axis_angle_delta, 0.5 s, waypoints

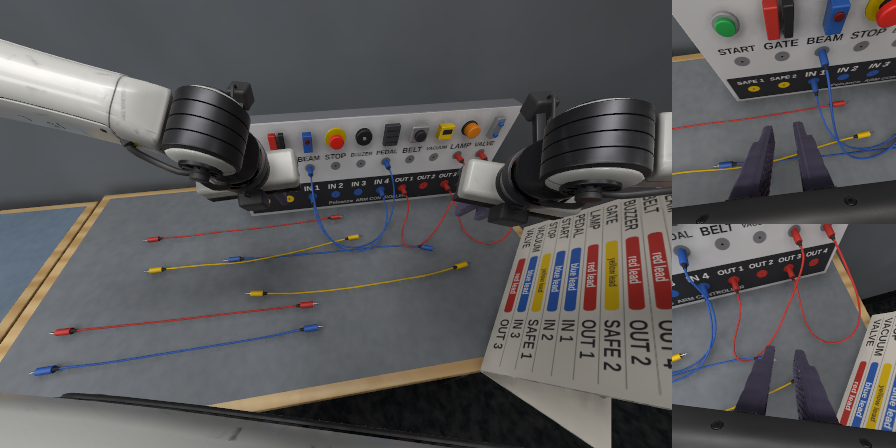R 481 -212 183, 54 -11 -83, -20 -98 0, 24. L 475 163 183, 55 9 -83, 24 -97 5, 24. Base. Head 6 50. Camera 147 8 508, 65 7 -76, 10 -99 0

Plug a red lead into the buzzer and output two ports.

right position: -1.8 1.0 -0.1; rotation: -0.04 0.08 -1.00 2.7
left position: -1.2 4.1 -0.1; rotation: 0.93 0.32 0.18 2.9
base: 0.0 0.0 0.0
